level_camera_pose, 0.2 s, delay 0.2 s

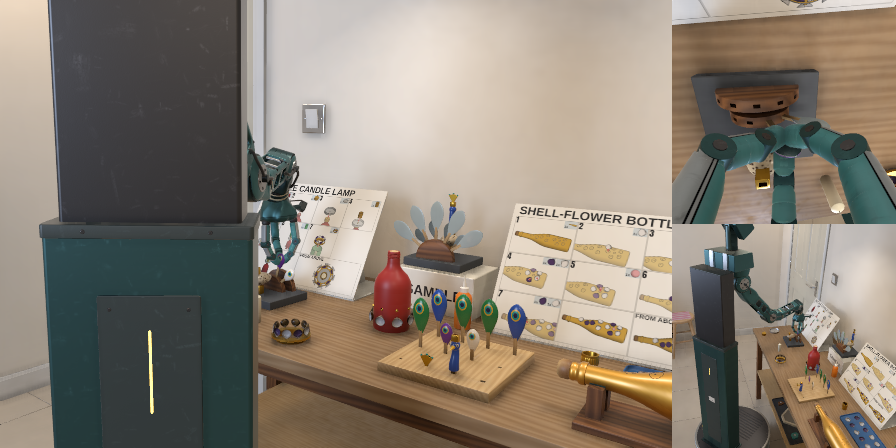R -130 318 1438, 9 99 -6, 33 -8 -94, 2, tips 0 -6 151, 7 4 151, -12 7 152. Base. Camera 424, 0 16 99, 100 -2 0
R468579609509599494533492406002t500500500i500500500m500500500 B500500500

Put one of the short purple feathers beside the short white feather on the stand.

R467582610509599494533492406000t500512493i482496490m522492486
